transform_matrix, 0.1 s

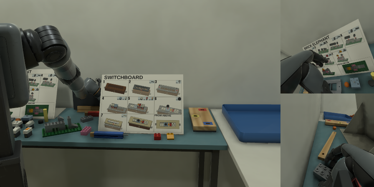R 604 -589 782, 31 -36 -88, -75 -66 1, 51, tips 16 13 123, 27 80 125, 6 80 124, -13 40 66. L 603 -59 1044, 0 0 -100, -100 0 0, 96, tips 17 13 122, 29 -106 123, 6 -107 125, -18 -107 121. Base. Camera -830 -177 1286, 89 -36 -27, -38 -92 -3
right matrix: 0.586 -0.750 0.306 0.604 -0.657 -0.661 -0.362 -0.589 0.474 0.011 -0.880 0.782; gripper: 0.051; thumb: 0.016 0.013 0.123; index: 0.027 0.080 0.125; middle: 0.006 0.080 0.124; ring: -0.013 0.040 0.066
left matrix: 0.000 -1.000 0.000 0.603 -1.000 0.000 -0.001 -0.059 0.001 0.000 -1.000 1.044; gripper: 0.096; thumb: 0.017 0.013 0.122; index: 0.029 -0.106 0.123; middle: 0.006 -0.107 0.125; ring: -0.018 -0.107 0.121
base: 0.000 0.000 0.000

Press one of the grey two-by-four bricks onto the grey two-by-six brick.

right matrix: 0.587 -0.750 0.306 0.604 -0.657 -0.662 -0.361 -0.589 0.473 0.011 -0.881 0.782; gripper: 0.047; thumb: 0.016 0.017 0.123; index: 0.027 0.077 0.125; middle: 0.006 0.078 0.124
left matrix: 0.000 -1.000 0.001 0.603 -1.000 0.000 -0.001 -0.059 0.001 -0.001 -1.000 1.044
